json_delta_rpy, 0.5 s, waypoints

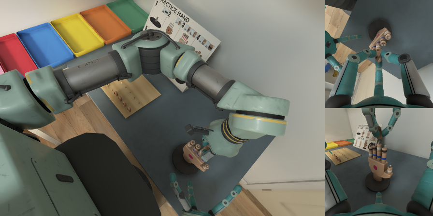R 357 -147 164, 76 64 0, 56 -66 -50, 142, tips 0 -109 127, 96 55 129, -96 55 129. L 421 -95 229, 0 -1 -100, 33 94 -1, 11, tips 0 13 146, 13 -7 146, -10 -6 146. Base. Camera 199 -54 690, 38 29 -88, 75 -65 11

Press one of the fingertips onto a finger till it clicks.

{"right": {"position": {"x": 0.0, "y": 0.2, "z": 0.0}, "rotation": {"roll": -0.1, "pitch": 0.0, "yaw": 0.0}, "thumb": {"thumb_x": 0.0, "thumb_y": -0.1, "thumb_z": -0.1}, "index": {"index_x": -0.3, "index_y": -0.2, "index_z": 0.3}, "middle": {"middle_x": 0.3, "middle_y": -0.2, "middle_z": 0.3}}, "left": {"position": {"x": 0.0, "y": -0.9, "z": -3.2}, "rotation": {"roll": 0.1, "pitch": 0.1, "yaw": 1.0}, "grip": 0.00, "thumb": {"thumb_x": 0.0, "thumb_y": -14.3, "thumb_z": -7.5}, "index": {"index_x": -17.2, "index_y": 11.3, "index_z": -11.0}, "middle": {"middle_x": 15.2, "middle_y": 9.8, "middle_z": -10.0}}, "base": {"forward": -0.1, "left": 0.1, "turn_left": 0.0}}
